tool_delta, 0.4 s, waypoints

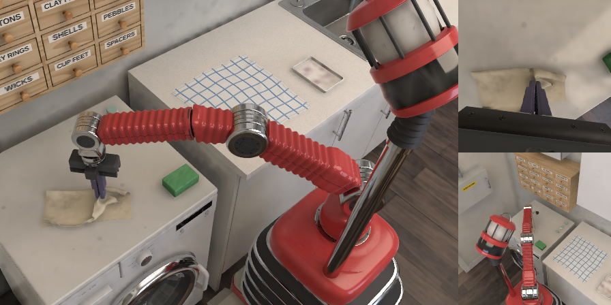R -261 1229 863, 1 100 0, 100 -1 -10, 3. Camera 2120, 8 76 65, 100 -10 0

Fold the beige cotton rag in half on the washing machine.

R500499515500500500507
